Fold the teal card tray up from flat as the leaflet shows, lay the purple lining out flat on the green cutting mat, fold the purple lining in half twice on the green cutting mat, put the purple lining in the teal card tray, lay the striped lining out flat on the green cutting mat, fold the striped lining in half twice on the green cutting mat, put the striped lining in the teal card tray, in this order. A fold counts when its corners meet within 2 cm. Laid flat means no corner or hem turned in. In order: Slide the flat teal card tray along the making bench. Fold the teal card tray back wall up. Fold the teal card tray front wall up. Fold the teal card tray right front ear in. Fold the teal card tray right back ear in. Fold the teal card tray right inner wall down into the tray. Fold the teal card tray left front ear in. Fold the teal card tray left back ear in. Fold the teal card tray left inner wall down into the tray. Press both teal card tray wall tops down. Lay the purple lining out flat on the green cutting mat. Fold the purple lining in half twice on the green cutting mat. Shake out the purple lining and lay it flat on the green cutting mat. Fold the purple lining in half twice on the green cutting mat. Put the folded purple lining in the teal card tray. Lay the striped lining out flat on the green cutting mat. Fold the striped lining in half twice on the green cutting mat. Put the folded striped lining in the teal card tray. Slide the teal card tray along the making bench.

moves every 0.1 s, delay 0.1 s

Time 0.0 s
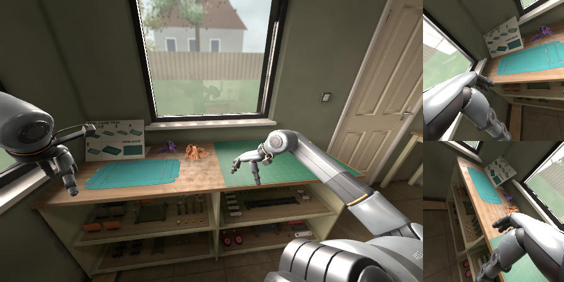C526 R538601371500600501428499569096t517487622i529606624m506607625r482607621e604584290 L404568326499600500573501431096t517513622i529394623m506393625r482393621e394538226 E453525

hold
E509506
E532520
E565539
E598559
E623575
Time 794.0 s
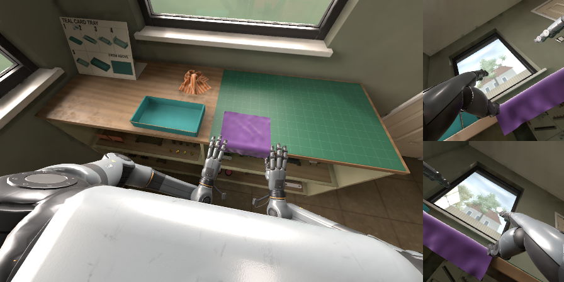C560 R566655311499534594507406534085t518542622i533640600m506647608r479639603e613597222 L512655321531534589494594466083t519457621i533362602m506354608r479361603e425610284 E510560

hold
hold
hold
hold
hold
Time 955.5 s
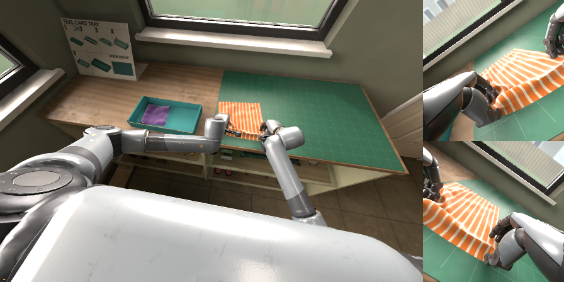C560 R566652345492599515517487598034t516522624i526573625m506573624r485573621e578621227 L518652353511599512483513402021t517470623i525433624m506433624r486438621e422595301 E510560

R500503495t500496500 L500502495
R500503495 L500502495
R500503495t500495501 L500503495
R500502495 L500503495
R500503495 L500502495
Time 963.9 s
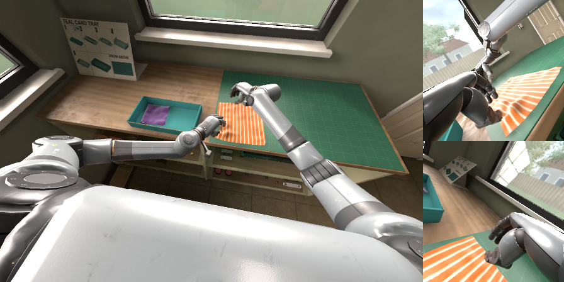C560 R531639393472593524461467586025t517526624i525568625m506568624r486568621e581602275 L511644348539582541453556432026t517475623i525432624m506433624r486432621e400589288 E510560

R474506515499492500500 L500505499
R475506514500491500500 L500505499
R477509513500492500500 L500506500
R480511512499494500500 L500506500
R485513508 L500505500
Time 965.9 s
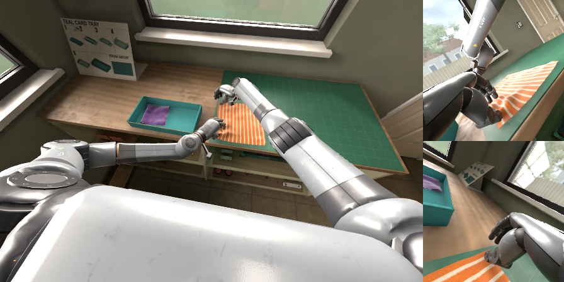C560 R513651403469593517447468579025t517526624i525568625m506568624r486568621e554582296 L511649349539582541453556432026t517475623i525432624m506433624r486432621e402592288 E510560

L500502501
R500502500t499498500
Rt499497500
hold
Rt499497501
Rt499497501
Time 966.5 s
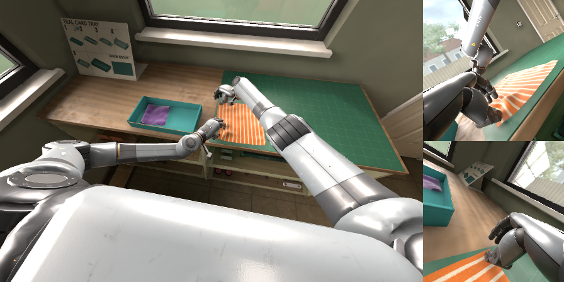C560 R512652404469593517447468579025t517527623i525568625m506568624r486568621e552580297 L511650349539582541453556432025t517474623i525432624m506433624r486432621e403593288 E510560

hold
L501501501
R500503499t499496501 L501502501t500501500
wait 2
L501502501t500503501
R501504500501501500500
R502503501 L500502500
R502503500502502501500t499496500 Lt500504501
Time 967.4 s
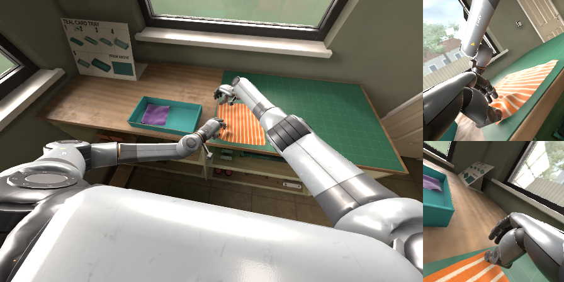C560 R512651404469593518447467579025t517526624i525568625m506568624r486568621e553581297 L512650349539582541453557432024t517473623i525432624m506433624r486432621e403593288 E510560

R502504501503503501500
R502504500503503501500 L501502499t500505501
R502503501503503501500 Lt499506501
R503503501503503501500 L500503499
R502503501503503502500
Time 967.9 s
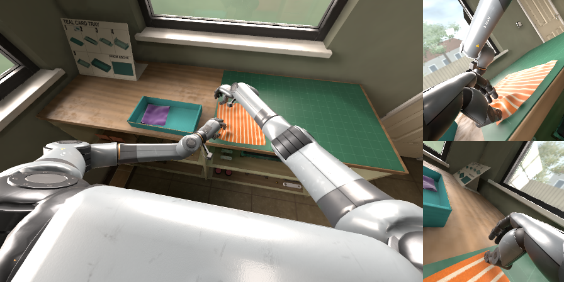C560 R513651405469592524451463579026t517525623i525568625m506568624r486568621e557588294 L512650349539582542453557432024t517472623i525432624m506433624r486432621e403593288 E510560

R502504501503504502500 L500503499t500507501
R502504501503504501500
R503503501503503501500 L500504499499501500500t500508501
R503503501504503501500t498497501 L500504499
R502504502 L500504498t499509501
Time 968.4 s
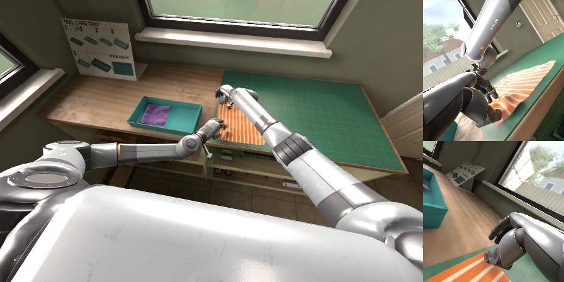C560 R514651405468590531458457580026t517525623i525568625m506568624r486568621e560593290 L512650348540582541453556432023t517472623i525432624m506433624r486432621e403593288 E510560

R502504502501501501500 Lt499510501
hold
R502503502 L499504499t500511501
L499504498
R502504502
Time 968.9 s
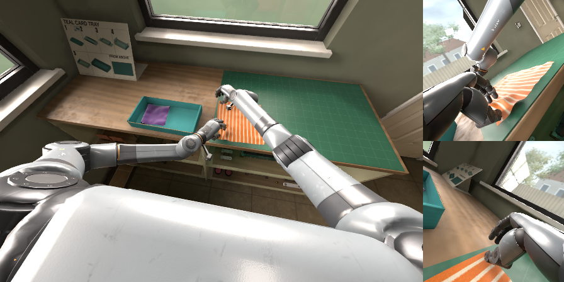C560 R514651406468589533459455580025t517526624i525568625m506568624r486568621e559592290 L512650348540582541453556432024t517473623i525432624m506433624r486432621e402593287 E510560

R502503502 L500505498t499511502
R502503502 Lt499511502
L500505498
R502503501 Lt499512502
R502504502 L499505498
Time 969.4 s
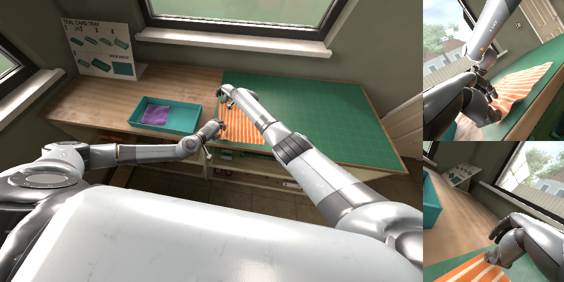C560 R514651407468589533459455580026t517525624i525568625m506568624r486568621e559591291 L512650347540582541453557432024t517473623i525432624m506433624r486432621e402593287 E510560

Lt500513501
Lt500514501
hold
hold
R501502499 L500503500t500514501
R501499499 L500501500t500515501
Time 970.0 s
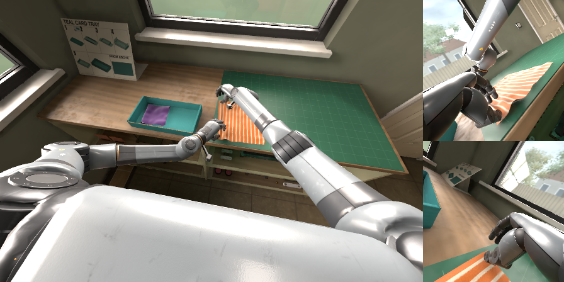C560 R515651408467589533459455580026t517525624i525568625m506568624r486568621e558590292 L512650347540582541453557432024t517473623i525432624m506433624r486432621e402593287 E510560

R501496500 L499499499t500514501
R501493501t499499500 L499496498t500512501
R500490500t501502500 L499493498t500509501
R500488499 L500490499t499504501
R500489498 L500488499t500495500
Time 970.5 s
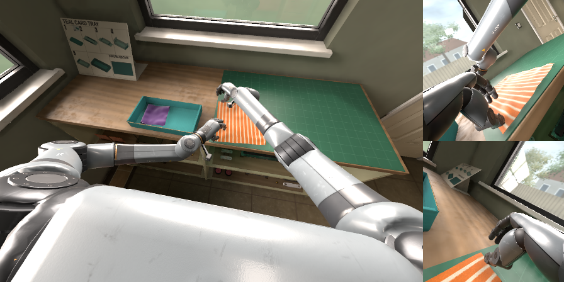C560 R515648407468589533459456580028t515523624i525568625m506568624r486568621e560592290 L511648346540583540453556432037t517486624i525432624m506433624r486432621e401592287 E510560

R501490497 L500490498t500490499
R504493494500501500500 L500494499500499500500t500490499
R508496492500502500500t500501499 L501497500500498500500t500493499
R513497489499504500500 L502497502499497500500
R517496487499505499500 L503497503498496500500
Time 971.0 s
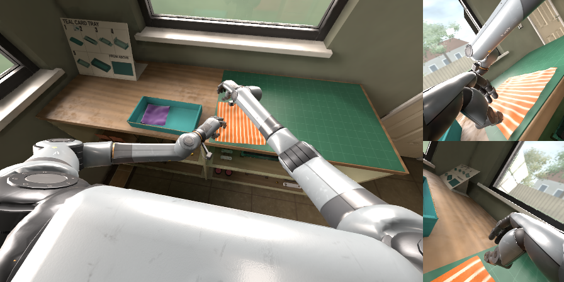C560 R517643405468589533460456580026t516525624i525568625m506568624r486568621e565597286 L511644346539583541454556431028t517477624i525432624m506433624r486432621e400590287 E510560

R520495484500506499500e518517479 L503497503499496500500
R521494483500507500500 L502498503499495501500
R522494481499507500500 L502498504498495501500
R523493481499507499500 L503497504498495501500
R524493481499507499500 L503497504498495501500
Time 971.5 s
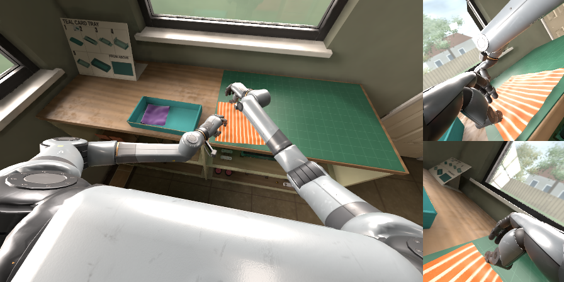C560 R529640395474590536471457586026t516526623i525568625m506568624r486568621e573608271 L513642348535584541460553425027t517475623i525432624m506433624r486432621e403591289 E510560

R524493481499507499500 L503497504498495501500e507500507
R524493480500507500500 L503497504498494501500
R523494480500507500500 L503497504498494501500
R521496479499507499500 L503497504498495501500
R519497478499507499500e506509477 L503497504499495501500
